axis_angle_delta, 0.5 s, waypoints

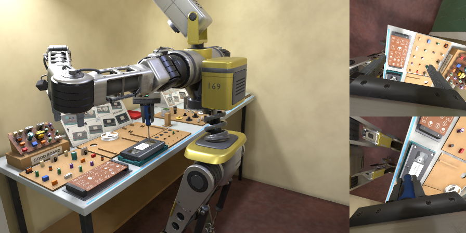R 241 63 968, 0 0 -100, 83 56 0, 25. L 324 375 1042, 0 0 -100, 100 0 0, 110. Base. Camera -421 881 1304, 52 -80 -30, -84 -54 -2

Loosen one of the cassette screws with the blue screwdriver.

right position: 0.0 0.0 0.0; rotation: 0.00 -0.01 -1.00 67.8; gripper: 0.0
left position: 0.0 0.0 0.0
